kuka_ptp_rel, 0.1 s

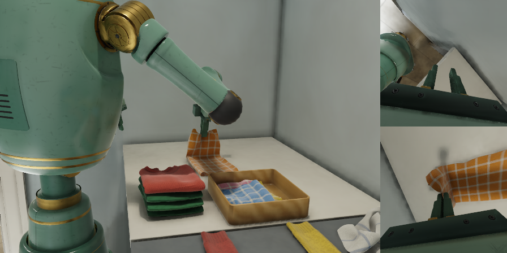R joints 30 44 -34 109 85 -106 -63, 454 -255 900, 20 16 -97, -69 -68 -26, 3. L joints 11 3 -34 121 49 -140 -21, 374 88 887, 30 0 -95, 91 -30 29, 30. Torso joints 379. Base. Camera -653 -786 1222, 86 46 -24, 47 -88 1

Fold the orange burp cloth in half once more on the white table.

R: PTP_REL {A1 -3.45, A2 2.18, A3 2.73, A4 2.16, A5 -0.23, A6 2.32, A7 -1.92}
R: GRIP(3.7)
